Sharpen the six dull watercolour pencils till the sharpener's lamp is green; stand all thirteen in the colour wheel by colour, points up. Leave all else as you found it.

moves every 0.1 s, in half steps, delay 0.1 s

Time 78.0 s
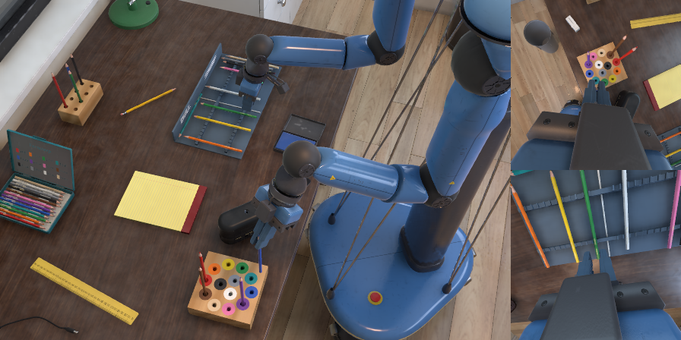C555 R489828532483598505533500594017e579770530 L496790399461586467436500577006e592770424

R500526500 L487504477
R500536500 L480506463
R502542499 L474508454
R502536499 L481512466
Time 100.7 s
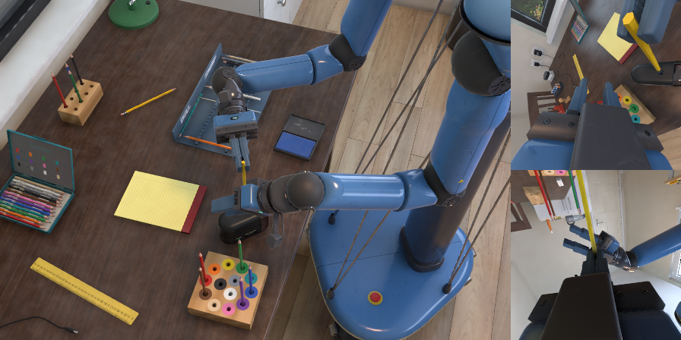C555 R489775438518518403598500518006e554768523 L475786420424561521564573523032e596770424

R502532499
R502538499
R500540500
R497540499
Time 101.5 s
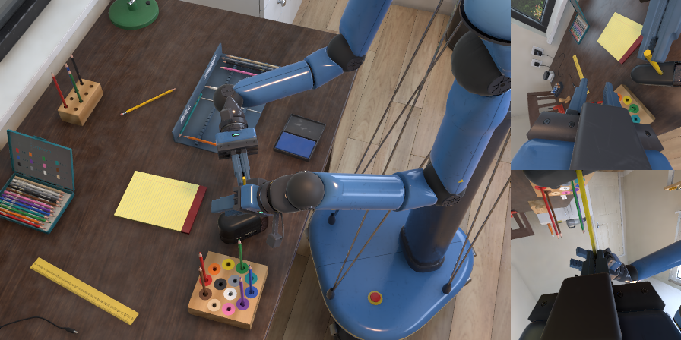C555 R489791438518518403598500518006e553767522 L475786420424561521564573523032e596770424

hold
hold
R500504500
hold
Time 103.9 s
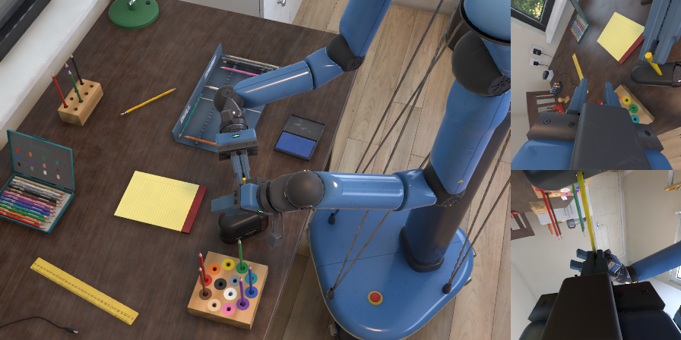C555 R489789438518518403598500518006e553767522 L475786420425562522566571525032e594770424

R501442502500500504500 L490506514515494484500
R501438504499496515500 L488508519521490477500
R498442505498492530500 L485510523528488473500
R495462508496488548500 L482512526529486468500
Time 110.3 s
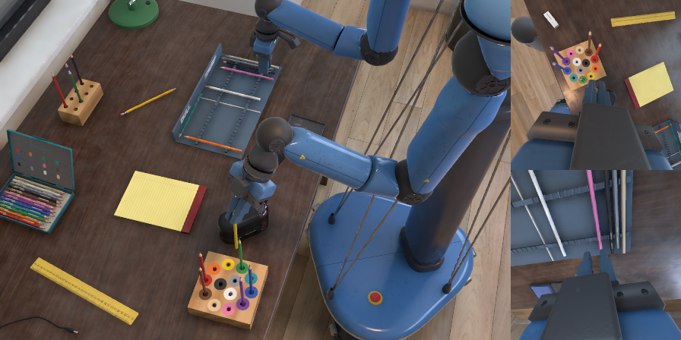C555 R502828569496600500533501594017e574770530 L483789414461586467435499576005e580769425

L502502499
R500500500502500499500
L500500500
hold
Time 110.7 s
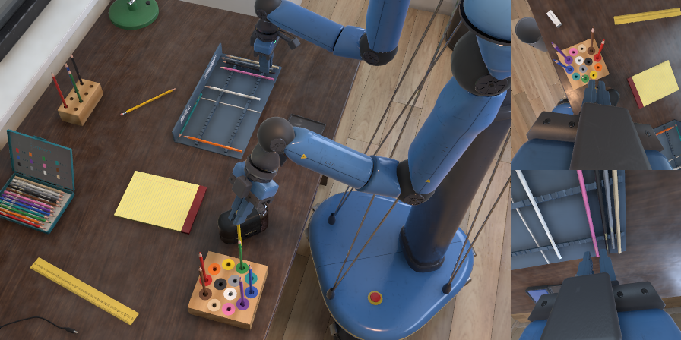C555 R503829570496600502534500594017e574770530 L484789414462586467435500576005e580769425

hold
R500510500 L491502493
R502524499 L481502484
R502538499 L469506475
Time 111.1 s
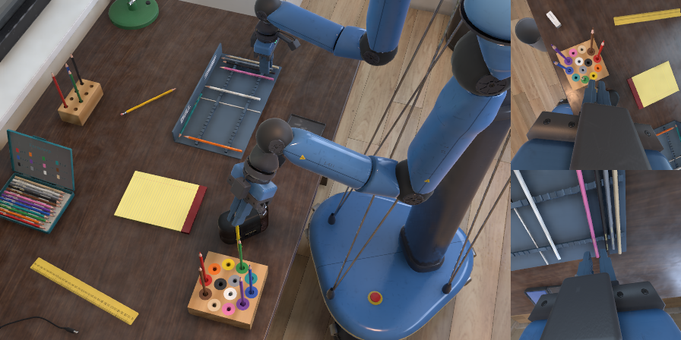C555 R503831570496600502534500594017e574770530 L482790413462586467435500576005e578769425

R500544500 L464510471
R500536500 L475516477
R500526500 L487518488
L497520497
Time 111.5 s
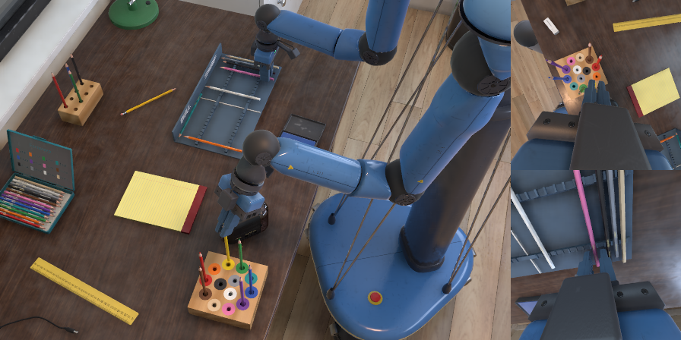C555 R503839570497600501534500594017e574770530 L476793408462587467435500576005e574768424

L500520500
L503522501
L502524499
R500500500 L500528500500502500500
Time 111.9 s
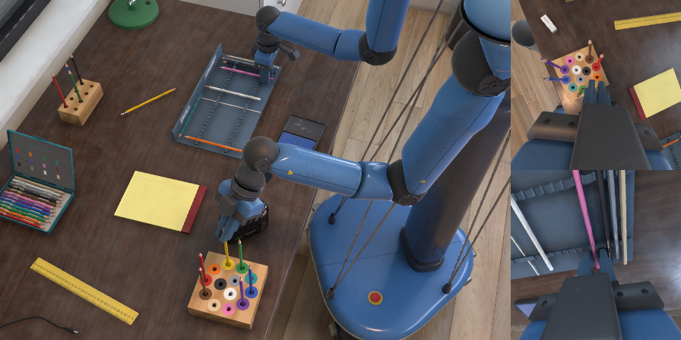C555 R503839570496600502534500594017e574770530 L476798408462586467435500576005e576769424

L500532500
L500530500
L500526500
L500516500
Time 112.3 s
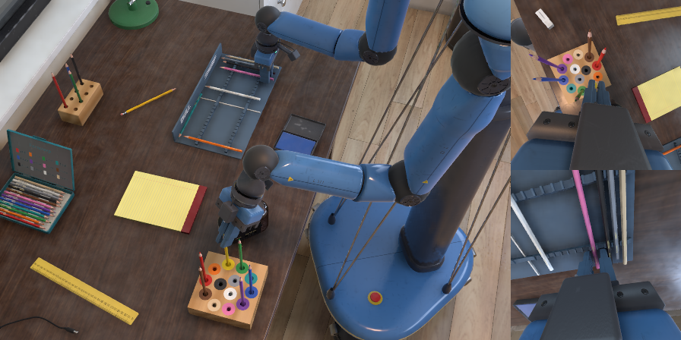C555 R503840570496600502534500594017e574770530 L476805408462586467436500576006e577769424

R500500500
R500500500500500500483
hold
hold
hold
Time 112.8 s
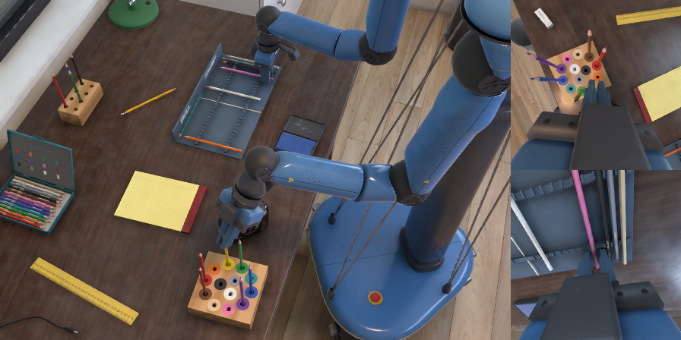C555 R503840570496600501534500594017e574770530 L476805408461586467436500576006e577769424

hold
hold
hold
hold
hold
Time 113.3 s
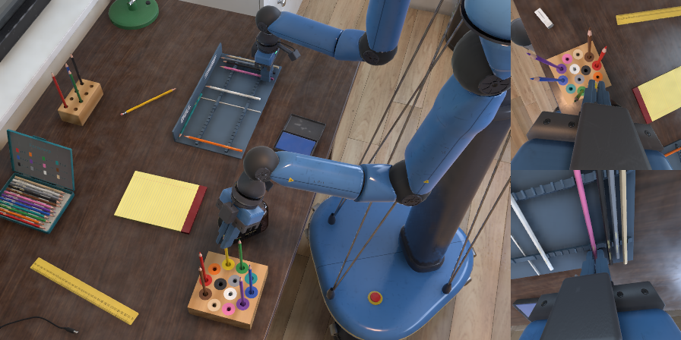C555 R503840570496600501533500594006e574770530 L476805408461586467436500576005e577769424

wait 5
R497500499
hold
hold
hold
L500506500500500500514
L500506500500500500509
hold
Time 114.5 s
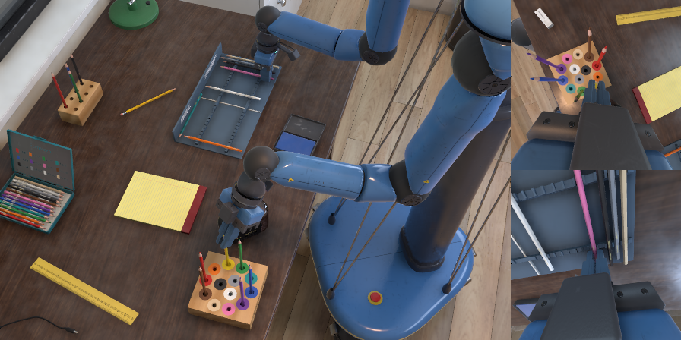C555 R503840570496600501534500594006e574770530 L476805408461586467435500576005e577769424

hold
hold
hold
hold
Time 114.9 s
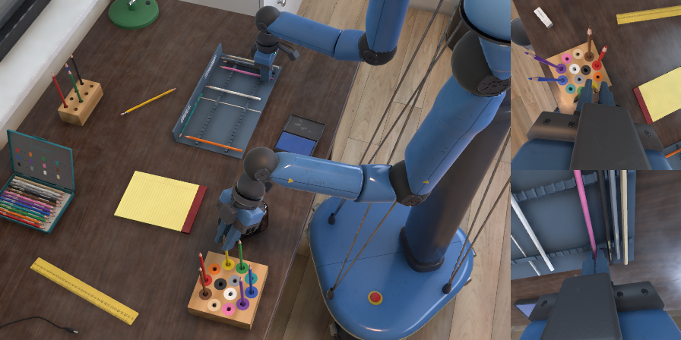C555 R503840570496600502534500594006e574770530 L476806408461586467436500576014e577769424

hold
R500494500 L503496501
R500482500 L505490502
R499460498 L509478507
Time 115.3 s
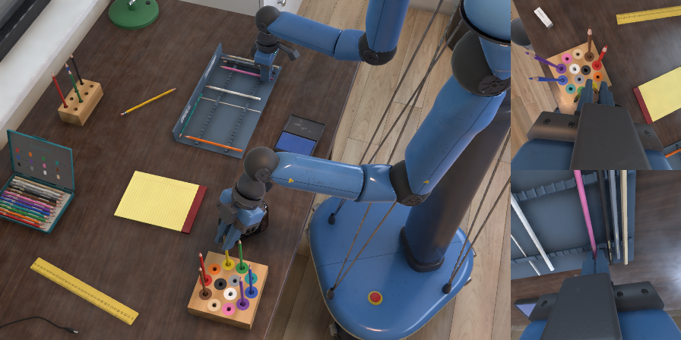C555 R503839570496600502534500594006e574770530 L476805408461586467436500576014e578769424

R498434494498498501500 L515466512
R483424478495486504500 L513460525504504499517
R461428453491468510500 L506460540512512498500
R444438429487454516500 L492466554520520497500
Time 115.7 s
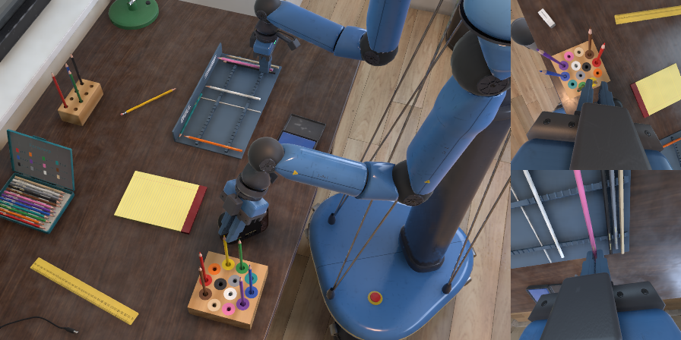C555 R500825566494600499526503596006e574770530 L479797413461587470438499578014e578769425

R440452411484448519500 L479478565529530498500
R442464402483446517500 L470486569532534499500
R449470397483444517500 L469486567532536501500
R456476397482444520500 L474486567534536500500
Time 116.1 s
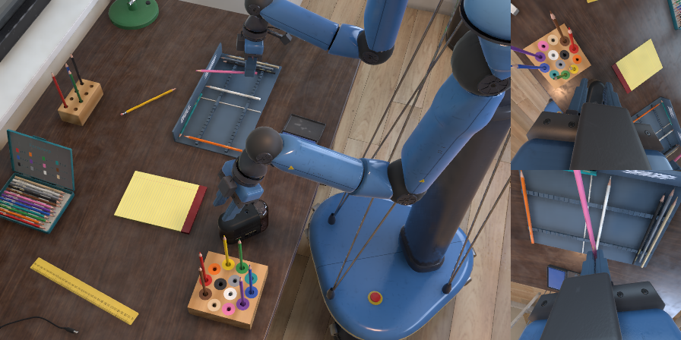C555 R487814547485597484486514598006e570770531 L474793427458591498456482588031e573768424

R465484394479444518500 L474488569536534499500
R472488391479444518500 L476490567536534499500
R476492388478444521500 L479490563538534499500
R479496386478446521500 L482490562537532497500
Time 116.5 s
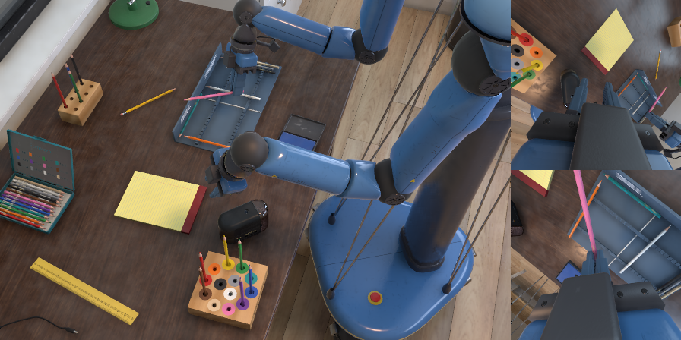C555 R480811523483591463445522580006e567770531 L469790442463587532480458589031e565766423

R484498387478446521500 L485494563537532497500
R487496394479450523500 L487494564537532497500
R491492407480458522500 L489492562538530499500
R494492432485468516500 L489492557536526499500
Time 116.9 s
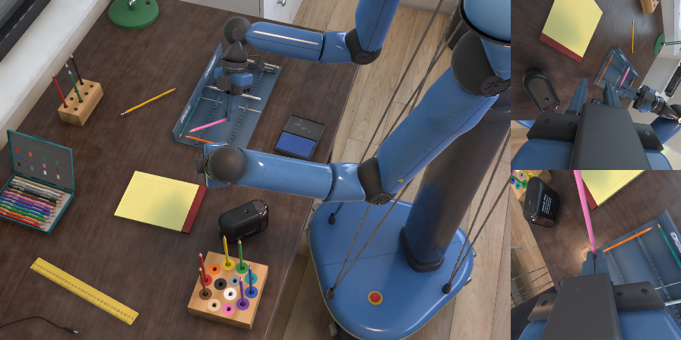C555 R476810497488581442413520546006e563770530 L466788458479572566501433574031e556763422

R497492456490478512500 L490494555532520501500
R498496477 L491504550523514500500
R499498492499496503500 L493516543511506500500
L495518534503502501500
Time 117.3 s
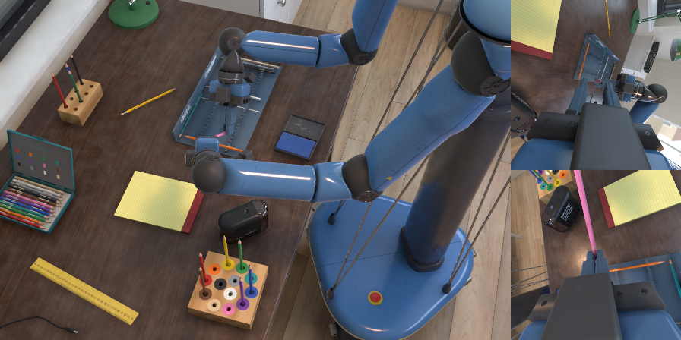C555 R476809491489577437408517536006e561769530 L464788467487560579508421561031e551760423

L498512522
L497506510
hold
L500500500
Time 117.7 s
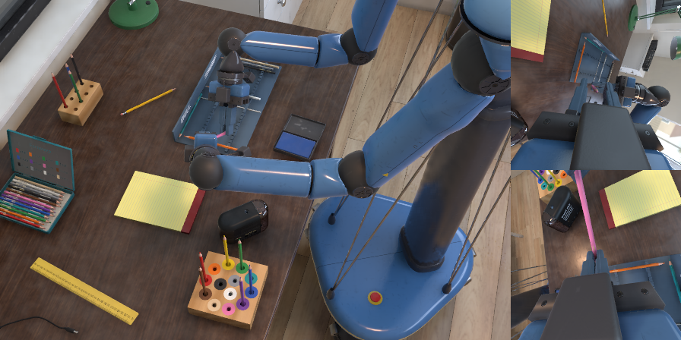C555 R476809491490577437408516535006e561769530 L463791472487559579509421560031e551760424

hold
hold
R502500499
hold
hold
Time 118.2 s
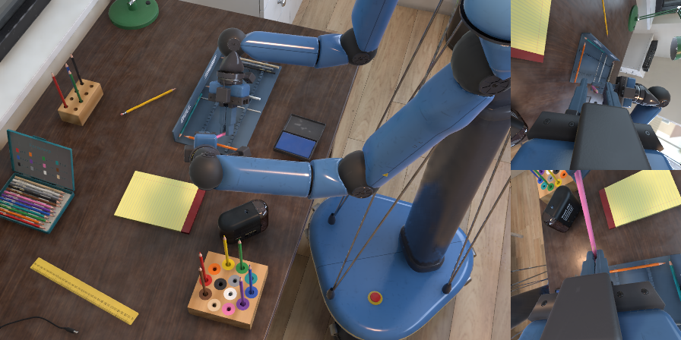C555 R476809491490577437408516535006e562769530 L463791472487559579509421561031e551760424

hold
L500500500500500500468
hold
hold
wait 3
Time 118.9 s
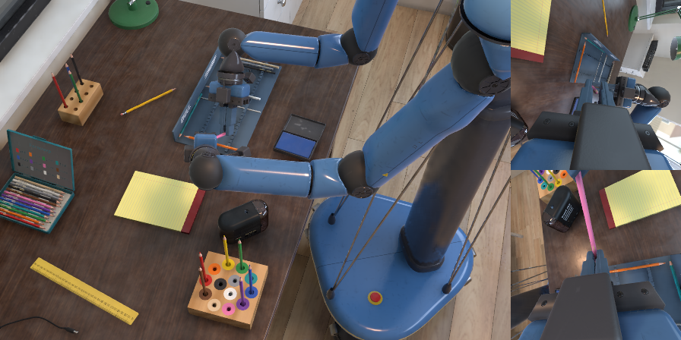C555 R476809491490577437408516535006e562769530 L463791472487559579509421560006e551760424

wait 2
R500500500500500500514
R500500500500500500511
hold
R500498500
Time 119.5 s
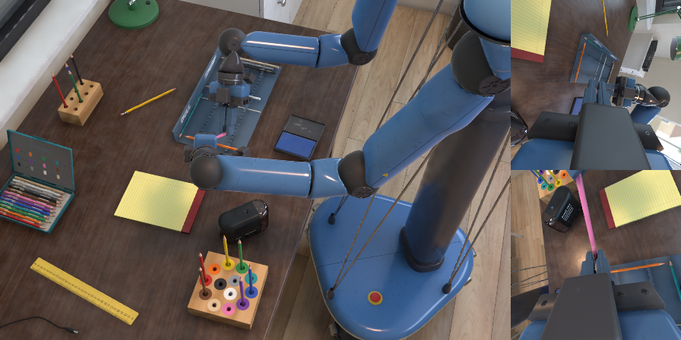C555 R476809491489577437408516535019e562769530 L463791472487559579509421561006e551760424

R500494504 L500496496
R500484513 L500490487503498501500
R506482534500506496500 L513484483505490509500
R512490562502514489500 L537484478509482518500
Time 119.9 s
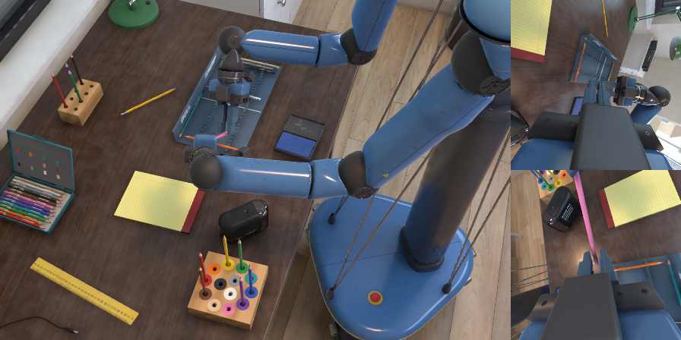C555 R476807493489577437408517536017e562769530 L463789470485558580509420560006e554762423

R519500587502524482500 L560466482509482524500
R527512603501534474500 L574436492505490526500
R533518612500542472500 L579416494496500525500
R534518615501546474500 L581412494484510525500
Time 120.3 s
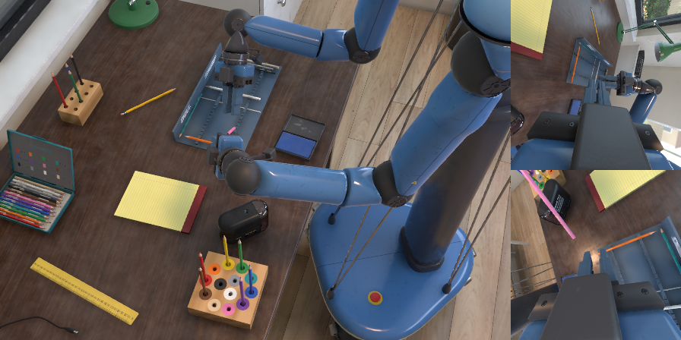C555 R481808513489579440422530554017e565770532 L477779466467551580517420558006e575769423

R536516615500548477500 L568432471468506518500
R535514613499550479500 L550466434453494511500
R537518612499550481500 L527500405448478504500
R536524610502550482500 L503526388452466496500
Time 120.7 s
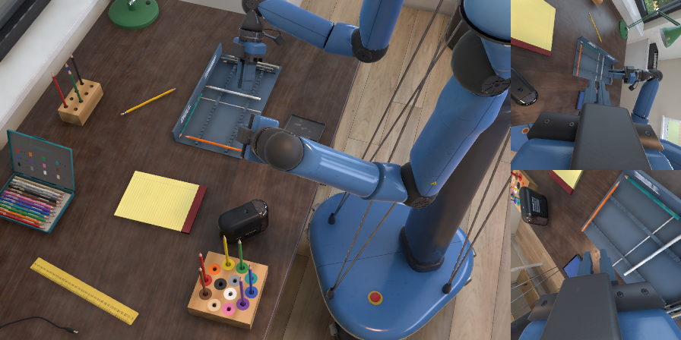C555 R488811538481581445452541577017e570770532 L490768457459566563525442577006e583770423

R536530610502552482500 L492542379457460493500
R539538611502552482500 L489550378459456492500
R543542610502550482500 L491552378460456491500
R550544605502550482500 L497550375461458493500
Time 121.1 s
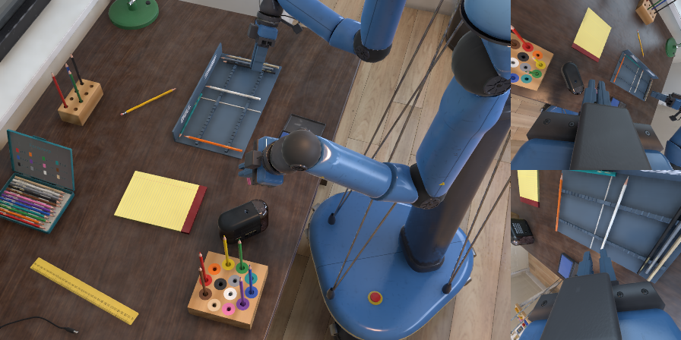C555 R497818562472584454491545589017e570770533 L488777431449582525497469595006e586770423

R550542595503544484500 L503548382464462494500
R549540580503538486500 L510544394467468493500
R539532560504530488500 L512534417474476493500
R527522539503518490500 L509522443482484496500
